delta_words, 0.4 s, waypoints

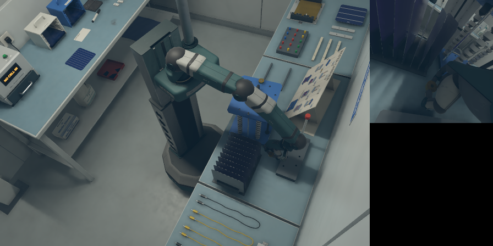R 213 1533 693, -5 98 -18, -68 10 73, 12, tips 18 28 106, 17 65 108, 6 45 66. Base. Camera 1564, -14 85 52, 99 16 0

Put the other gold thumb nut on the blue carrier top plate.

R left 4 up 53 away 5 tipnear 14 cw 20 tipright 1 close 3t499502499i501496498m500499501 B500500500
